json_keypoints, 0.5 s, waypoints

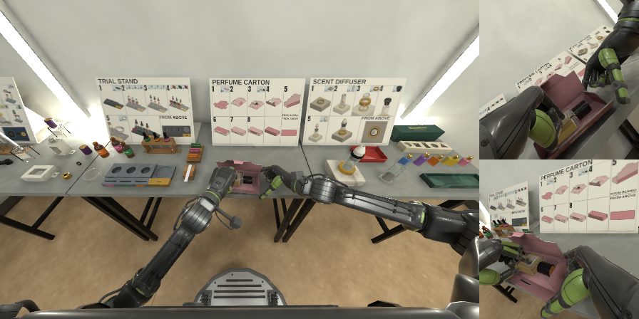R 446 -80 29, 1 76 -65, 100 4 6, 73, tips 15 -12 123, 15 107 123, 6 43 74, -10 40 66, -22 39 60. L 460 14 42, 61 -27 -74, -68 30 -67, 0, tips 21 -44 80, 17 -48 124, 6 -43 75, -10 -40 66, -22 -39 60. Base. Camera 99 -2 538, 68 0 -74, 0 -100 0
{"right": {"points": [445.3, -171.2, 107.6, 400.0, -82.3, 26.4, 492.4, -78.6, 31.8], "thumb": [15.2, -12.4, 122.9], "index": [15.3, 107.1, 123.1], "middle": [5.9, 43.5, 74.4], "ring": [-9.8, 40.0, 66.2], "little": [-21.6, 39.0, 59.5]}, "left": {"points": [385.8, 46.6, 130.4, 452.8, 17.0, 34.8, 466.3, 11.0, 48.2], "thumb": [20.7, -44.1, 80.2], "index": [17.1, -48.4, 124.5], "middle": [6.0, -43.1, 74.8], "ring": [-9.8, -40.3, 66.1], "little": [-22.1, -39.1, 59.7]}, "base": [0.0, 0.0, 0.000]}

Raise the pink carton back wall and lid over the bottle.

{"right": {"points": [428.2, -163.2, 100.7, 399.8, -64.6, 24.2, 488.0, -74.4, 30.6], "thumb": [15.0, -12.4, 122.9], "index": [15.5, 103.2, 124.1], "middle": [5.9, 43.5, 74.5], "little": [-21.5, 39.1, 59.6]}, "left": {"points": [387.6, 47.0, 121.3, 452.8, 18.4, 24.2, 466.6, 12.3, 37.3], "thumb": [20.6, -44.2, 80.2], "index": [20.2, -33.7, 118.3], "middle": [6.0, -43.1, 74.7], "ring": [-10.0, -40.4, 65.7], "little": [-22.1, -39.2, 59.7]}, "base": [-0.1, 0.0, -0.001]}
